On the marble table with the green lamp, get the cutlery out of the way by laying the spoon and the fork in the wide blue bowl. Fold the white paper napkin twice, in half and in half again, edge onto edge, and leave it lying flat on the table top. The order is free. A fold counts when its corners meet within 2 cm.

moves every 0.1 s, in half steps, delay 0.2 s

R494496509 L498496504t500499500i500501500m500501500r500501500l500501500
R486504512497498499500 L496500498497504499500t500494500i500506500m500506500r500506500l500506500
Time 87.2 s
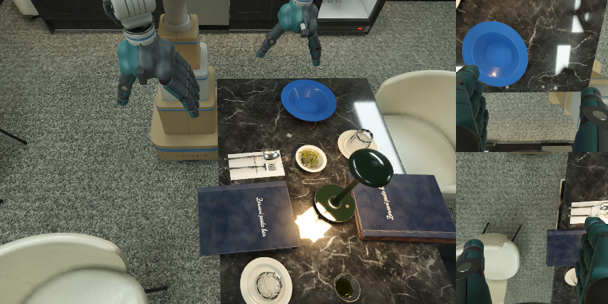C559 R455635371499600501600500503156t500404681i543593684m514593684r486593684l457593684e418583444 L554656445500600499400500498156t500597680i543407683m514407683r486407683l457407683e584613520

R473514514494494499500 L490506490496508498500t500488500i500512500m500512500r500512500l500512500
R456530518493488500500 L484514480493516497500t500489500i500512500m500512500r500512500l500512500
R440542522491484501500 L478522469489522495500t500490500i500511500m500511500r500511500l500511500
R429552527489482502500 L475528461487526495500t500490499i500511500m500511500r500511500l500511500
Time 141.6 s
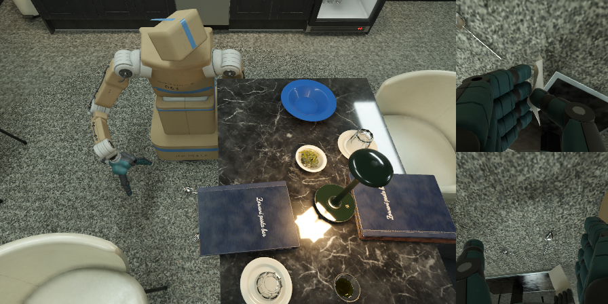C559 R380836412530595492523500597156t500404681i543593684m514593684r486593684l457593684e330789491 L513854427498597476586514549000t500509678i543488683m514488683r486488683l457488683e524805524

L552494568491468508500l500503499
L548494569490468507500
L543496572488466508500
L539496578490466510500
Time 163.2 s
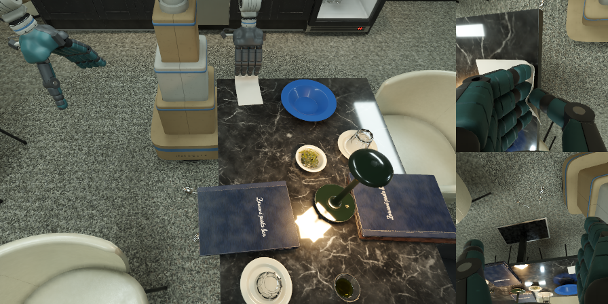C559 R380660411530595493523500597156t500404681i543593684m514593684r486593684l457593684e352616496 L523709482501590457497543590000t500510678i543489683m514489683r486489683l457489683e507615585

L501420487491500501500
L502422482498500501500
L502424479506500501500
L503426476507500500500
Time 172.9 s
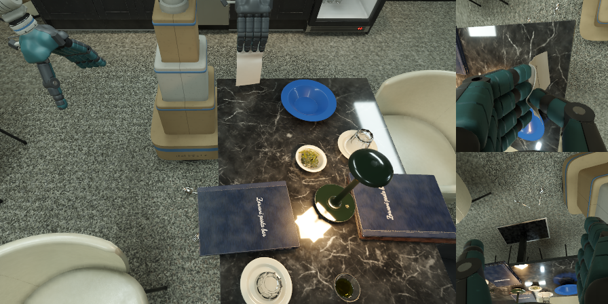C559 R380660411530595493523500597156t500404681i543593684m514593684r486593684l457593684e352616496 L524671473501589455497546589000t500510677i543489683m514489683r486489683l457489683e516614586

L501532487494498499500
L501532480487498499500
L501536470480496499500
L503540462473494499500
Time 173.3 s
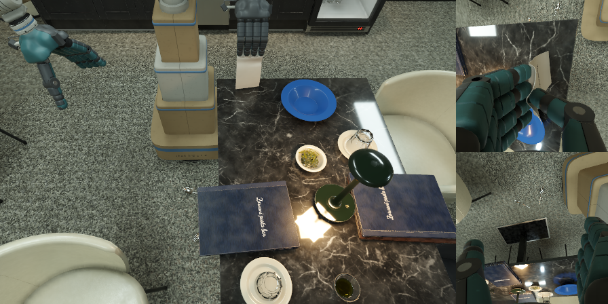C559 R380660411530595493523500597156t500404681i543593684m514593684r486593684l457593684e352616496 L524676471502588453497547588000t500510677i543489683m514489683r486489683l457489683e513615585

L502546457469494497500
L503550462468494496500
L501552470471494496500
L500556478474494498500
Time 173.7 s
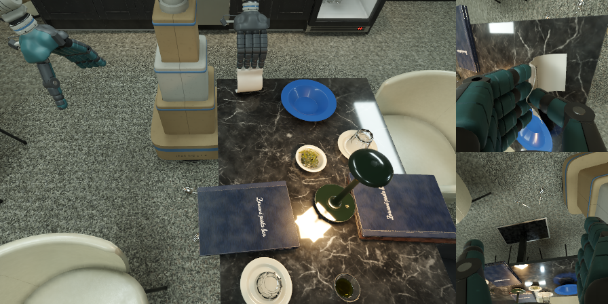C559 R380660411530595493523500597156t500404681i543593684m514593684r486593684l457593684e352616496 L524685462504579438495562579000t500510677i543489683m514489683r486489683l457489683e507616583

L500560490483494500500
L501562502492494498500
L500552507499496498500
L500536510503498501500
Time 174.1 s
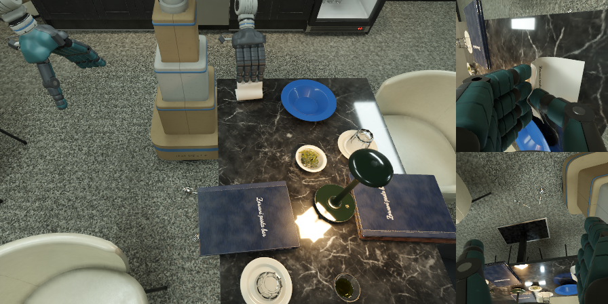C559 R380660411530595493523500597156t500404681i543593684m514593684r486593684l457593684e352616496 L524698457508567426492575566000t500510677i543489683m514489683r486489683l457489683e504618580

L498518508
hold
L501498502
hold
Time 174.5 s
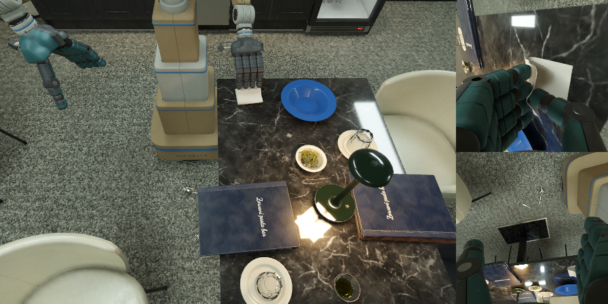C559 R380660411530595493523500597156t500404681i543593684m514593684r486593684l457593684e352616496 L524707458509566426491575566000t500510677i543489683m514489683r486489683l457489683e503620577

L501498502502500499500
hold
L502502506501498502500
L502510513504494502500
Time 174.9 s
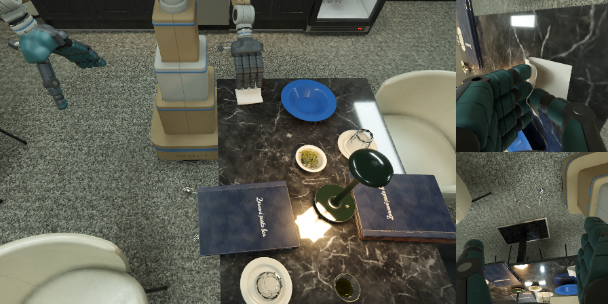C559 R380660411530595493523500597156t500404681i543593684m514593684r486593684l457593684e352616496 L524707458510567426491574566000t500510677i543489683m514489683r486489683l457489683e503620577

L501518519506494501500
L501520519507494500500
L500514514508494502500
L502504506511496502500
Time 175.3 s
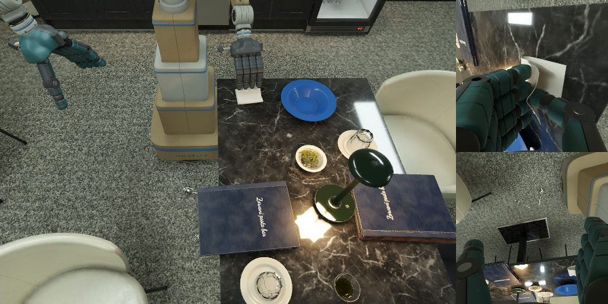C559 R380660411530595493523500597156t500404681i543593684m514593684r486593684l457593684e352616496 L524709460511569428489573568000t500510677i543489683m514489683r486489683l457489683e502620577

L501498502515500504500t500497499
L501498502519500504500t500501501i500501500m500501500r500501500l500501500
L501500504522500504500t500507503i500497501m500497501r500497501l500497501
L501498504525500505500t500509503i500496501m500496501r500496501l500496501
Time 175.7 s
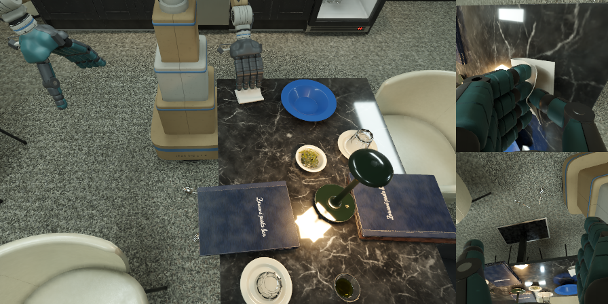C559 R380660411530595493523500597156t500404681i543593684m514593684r486593684l457593684e352616496 L524711461512575435486566574000t500510677i543489683m514489683r486489683l457489683e502621576

L499498503526500506500t500512502i500494500m500493500r500493500l500494500
L499498503528500505500t500508501i500495500m500495500r500495500l500495500
L502498503528500505500i500496500m500496500r500496500l500496500
L501498504528500505500t500505500i500496500m500496500r500496500l500496500
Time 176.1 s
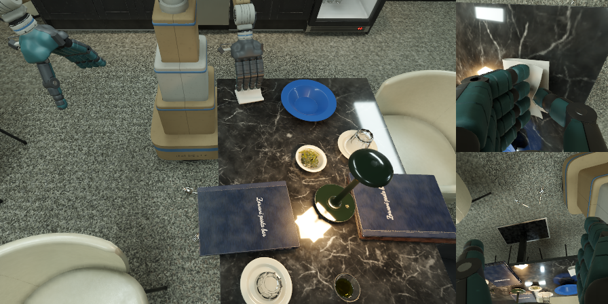C559 R380660411530595493523500597156t500404681i543593684m514593684r486593684l457593684e352616496 L524712462509586450484551584006t500517680i543485684m514485684r486485684l457485684e504623571

L501500504529500507500t500505500i500495500m500495500r500495500l500495500
L499500503530500508500t500505500i500495500m500495500r500495500l500495500
L501500502532500507500t500505500i500496500m500496500r500496500l500496500
L501502502532500507500t500505500i500496500m500496500r500496500l500496500
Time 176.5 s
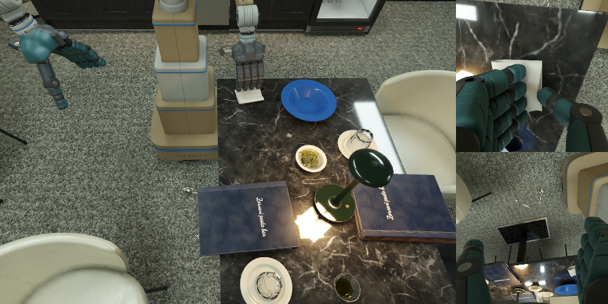C559 R380660411530595493523500597156t500404681i543593684m514593684r486593684l457593684e352617496 L524712463506595469482532593017t500523680i543479683m514479683r486479683l457479683e509625563

L500502500532500507500t500505500i500496500m500496500r500496500l500496500
L500502500532500507500t500506500i500495500m500495500r500495500l500495500
L502500499533500506500
L502498496533500506500t500505500i500496500m500496500r500496500l500496500
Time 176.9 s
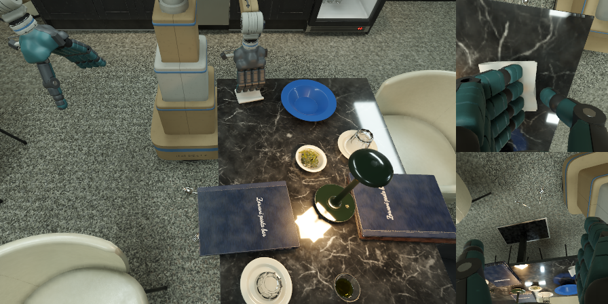C559 R380660411530595493523500597156t500404681i543593684m514593684r486593684l457593684e352617496 L524713464501600492481508598028t500528680i543474683m514474683r486474683l457474683e515628550

L503494493531500506500
L501492494529500507500
L499488496521500505500
L501478497506500501500
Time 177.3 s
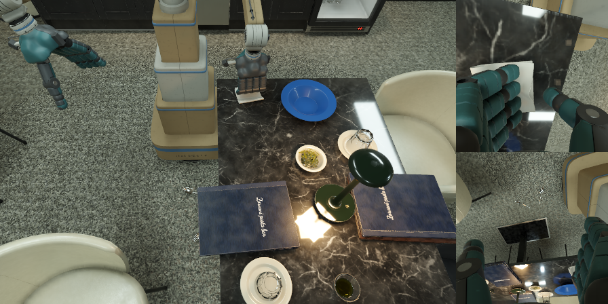C559 R380660411530595493523500597156t500404681i543593684m514593684r486593684l457593684e352617496 L524714463497599516481484597037t500533681i543470684m514470684r486470684l457470684e520629534

L501470494494502499500
L503468486489504498500
L504474468489506498500
L507482454490508500500
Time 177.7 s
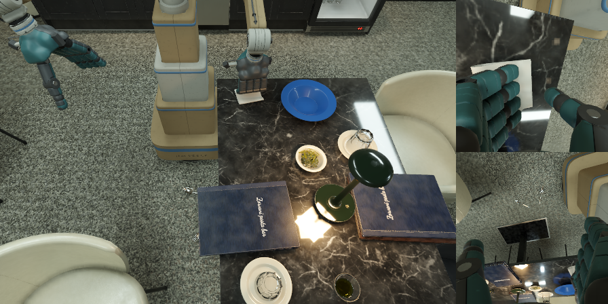C559 R380660411530595493523500597156t500404681i543593684m514593684r486593684l457593684e352617497 L524710462496597523482477596039t500534681i543469684m514469684r486469684l457469684e521628529

L506488452492508498500
L504492463494508499500
L504494481
L503494493497502499500
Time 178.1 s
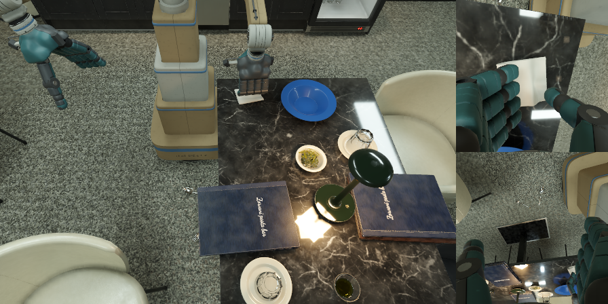C559 R380660411530595493523500597156t500404681i543593684m514593684r486593684l457593684e352617496 L525706453498599516487484598039t500534681i543469684m514469684r486469684l457469684e522628525

hold
hold
hold
L497502499500494500500
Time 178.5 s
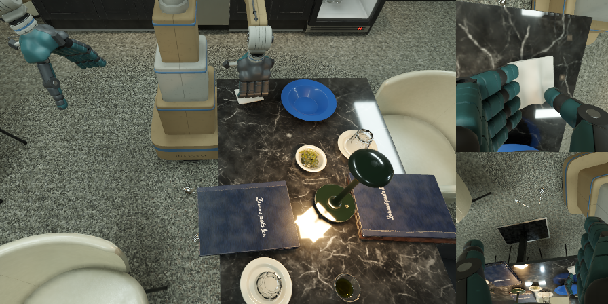C559 R380660411530595492523500597156t500404681i543593684m514593684r486593684l457593684e352617497 L525705450498599514490486598039t500534681i543469684m514469684r486469684l457469684e522628524

L495506496498490501500
L494512495498486501500
L494516495500486500500
L495522496
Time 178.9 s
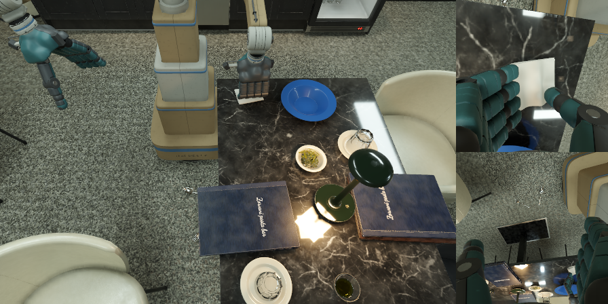C559 R380660411530595493523500597156t500404681i543593684m514593684r486593684l457593684e352617496 L525706449498599514486486598039t500534681i543469684m514469684r486469684l457469684e522628523

L497526499
L499526503497500499500
L501522504
L501514504
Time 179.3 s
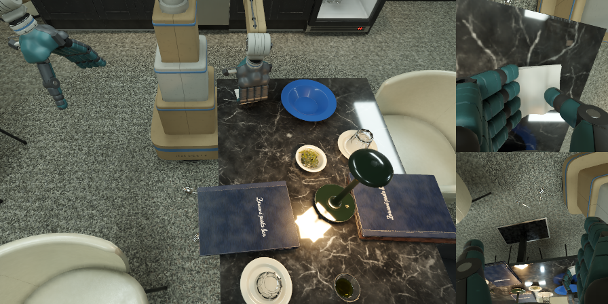C559 R380660411530595493523500597156t500404681i543593684m514593684r486593684l457593684e352617497 L524711448497599514480486597039t500534681i543469684m514469684r486469684l457469684e521627521

L501500502
L502486503i500499500m500499500r500499500l500499500
L505476504
L518482505
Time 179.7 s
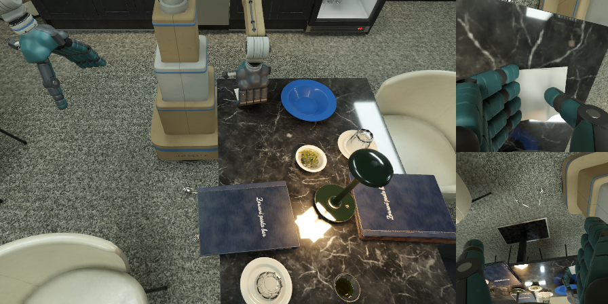C559 R380660412530595493523500597156t500404681i543593684m514593684r486593684l457593684e352617497 L523714448497599513480487597039t500534681i543469683m514469683r486469683l457469683e521628521

L526496506
L519512506
L507518503
L501512502
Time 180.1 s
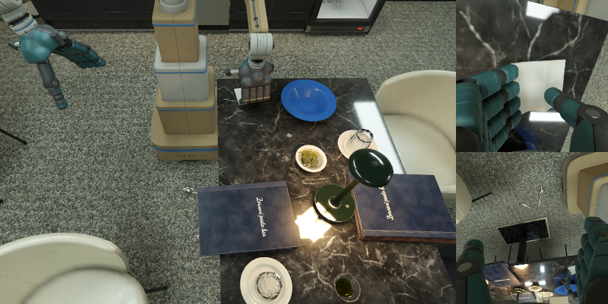C559 R380660411530595493523500597156t500404681i543593684m514593684r486593684l457593684e352617496 L527712449497599513480487597040t500534681i543469683m514469683r486469683l457469683e523627522

L498500501
L501486504
L501470504
L502456506500502500500
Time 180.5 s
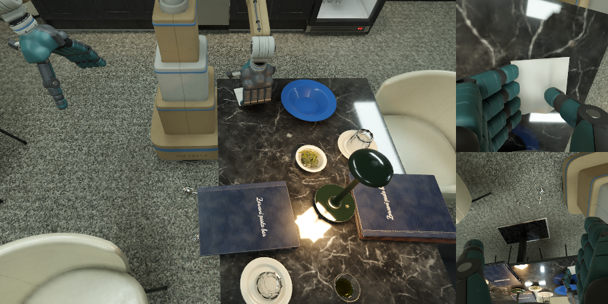C559 R380660411530595493523500597156t500404681i543593684m514593684r486593684l457593684e352617496 L528715449497599513480487597039t500534681i543469683m514469683r486469683l457469683e524627521

L502456510500508500500
L504470519497516499500
L504484527497522499500
L503492525497522499500
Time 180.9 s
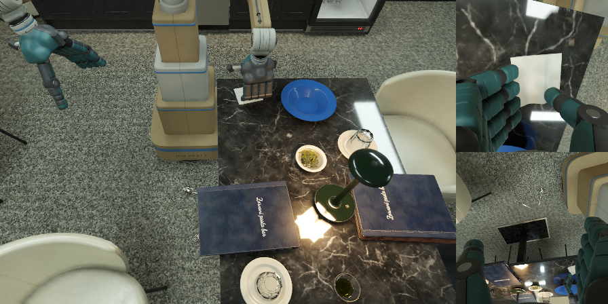C559 R380660411530595493523500597156t500404681i543593684m514593684r486593684l457593684e352617496 L528707450497599512482488598039t500534681i543469683m514469683r486469683l457469683e525627525

L501496516497516499500
L501498509
hold
hold
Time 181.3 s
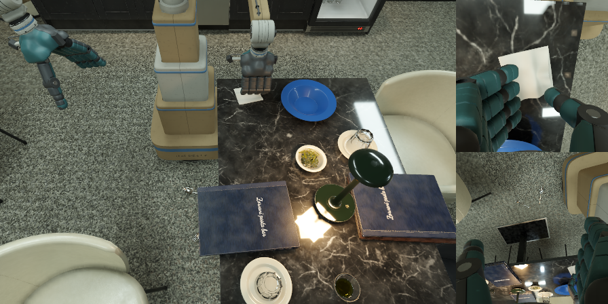C559 R380660412530595493523500597156t500404681i543593684m514593684r486593684l457593684e352617496 L529705455500600510497490599039t500534681i543469683m514469683r486469683l457469683e524628531

L501498502500506500500t500506500i500494500m500494500r500494500l500494500
L502498503500514500500
L503498505500522500500
L505498504500530500500
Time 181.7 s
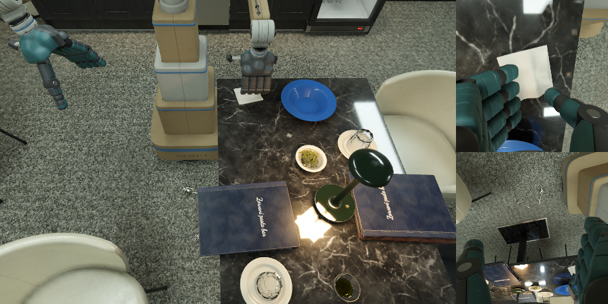C559 R380660411530595493523500597156t500404681i543593684m514593684r486593684l457593684e352617496 L529705455500600510499490600041t500535681i543468683m514468683r486468683l457468683e524628531

L505498504498536501500
L505498504499538503500
L505500504501536502500
L505500504500536500500
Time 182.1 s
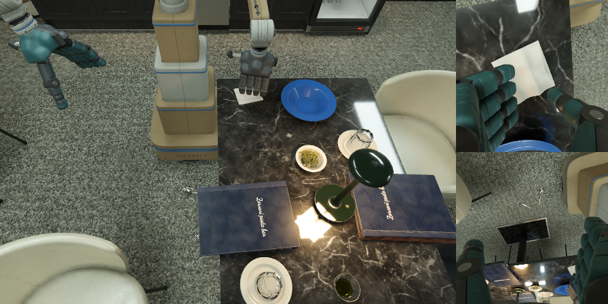C559 R380660411530595493523500597156t500404681i543593684m514593684r486593684l457593684e352617496 L530705455502600509520491597051t500540681i543463683m514463683r486463683l457463683e524628532

L505500504500536500500
L505498504500538500500
L505498504498538501500
L505500504498536501500
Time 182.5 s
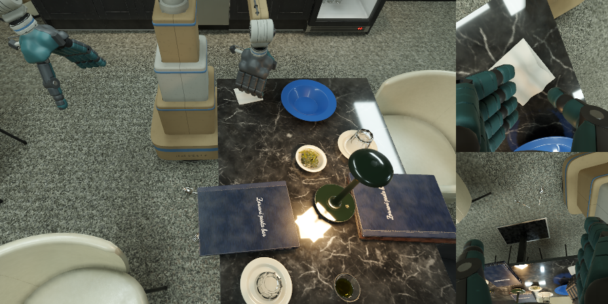C559 R380660411530595493523500597156t500404681i543593684m514593684r486593684l457593684e352617496 L531706455504600509547490588051t500540681i543463683m514463683r486463683l457463683e524628532

L506500505500536500500
L505498504500536500500
L505498504498536501500
L505498504498538501500
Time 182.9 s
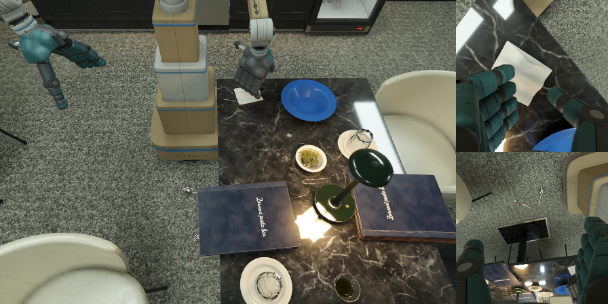C559 R380660411530595493523500597156t500404681i543593684m514593684r486593684l457593684e352617496 L532706456506600507570491571051t500540681i543463683m514463683r486463683l457463683e523628534

L505500504500538500500
L505500504500536500500
L505500504500534500500
L505500504498532501500
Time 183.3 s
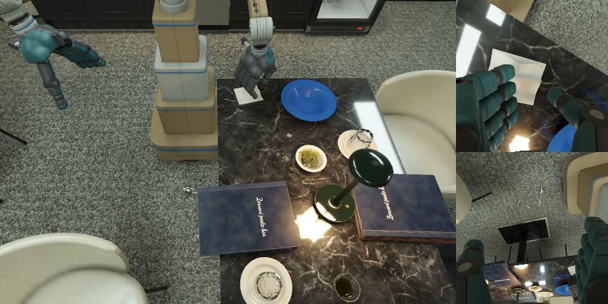C559 R380660411530595493523500597156t500404681i543593684m514593684r486593684l457593684e352617496 L533706456507600505587491548051t500540681i543463683m514463683r486463683l457463683e523628535

L505498504498524501500
L504498502500516500500
L501498502500508500500
hold
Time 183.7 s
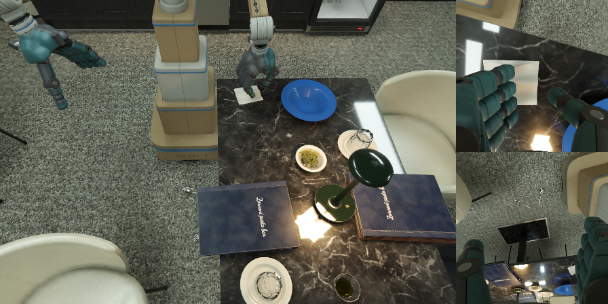C559 R380660411530595493523500597156t500404681i543593684m514593684r486593684l457593684e352617496 L534707457508600503596492527051t500540681i543463683m514463683r486463683l457463683e524628537

hold
hold
L501506502499500498500
L503516501
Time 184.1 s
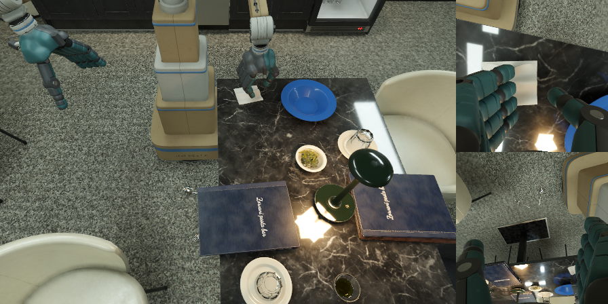C559 R380660411530595493523500597156t500404681i543593684m514593684r486593684l457593684e352617496 L534707457508600503597492523051t500540681i543463683m514463683r486463683l457463683e524628537

L504520502
L503520501
L504522502
L503518501497500499500
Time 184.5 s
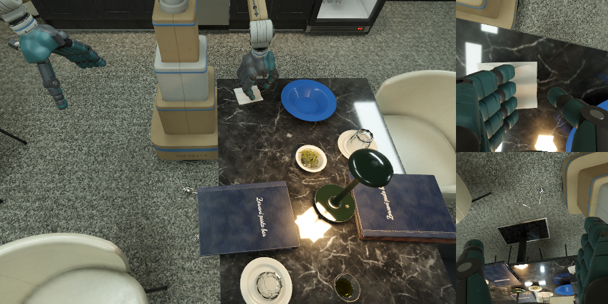C559 R380660411530595493523500597156t500404681i543593684m514593684r486593684l457593684e352617496 L535711456509600503597491523051t500540681i543463683m514463683r486463683l457463683e523628537

L502508503
hold
L501498502
hold
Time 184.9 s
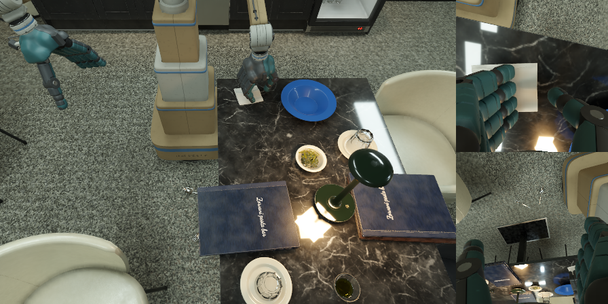C559 R380660411530595493523500597156t500404681i543593684m514593684r486593684l457593684e352617496 L535714456509600502597491523051t500540681i543463683m514463683r486463683l457463683e523628536

hold
L498498508500494500500
L497498514500486500500
L495498521500478500500
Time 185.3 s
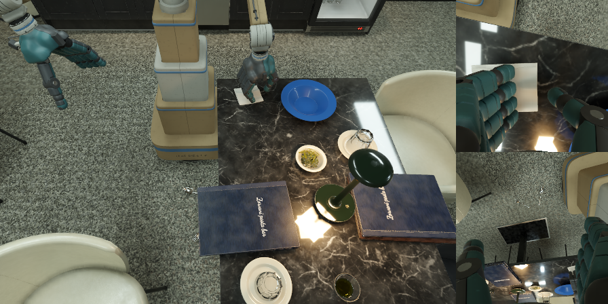C559 R380660411530595493523500597156t500404681i543593684m514593684r486593684l457593684e352617496 L535714456509600502597491524051t500540681i543463683m514463683r486463683l457463683e523628536

L494498526500470500500
L493498532500466500500
L491498533500464500500
L490498531500462500500
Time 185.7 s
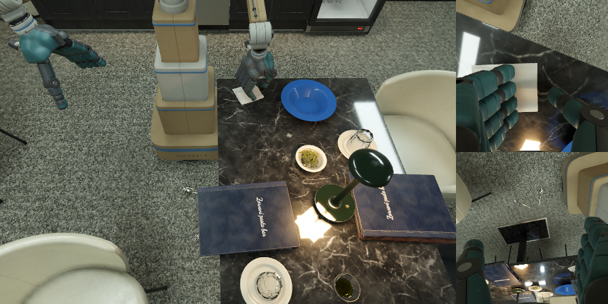C559 R380660411530595493523500597156t500404681i543593684m514593684r486593684l457593684e352617496 L534714461508600503591491541051t500540681i543463683m514463683r486463683l457463683e522628539

L490500531500462500500
L492498530500464500500
L490498531502464499500
L489498530500464500500
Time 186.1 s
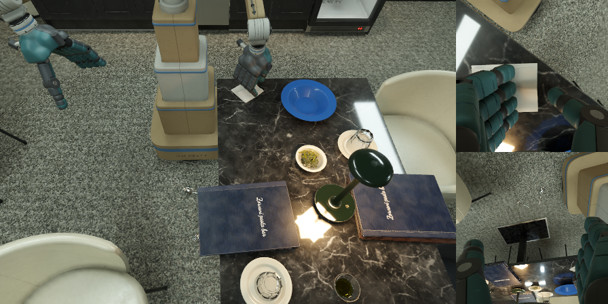C559 R380660411530595493523500597156t500404681i543593684m514593684r486593684l457593684e352617496 L532714467507600505575492565051t500540681i543463683m514463683r486463683l457463683e521628544

L489498530500464500500
L489500530500462500500
L488498528500462500500
L485498527500464500500
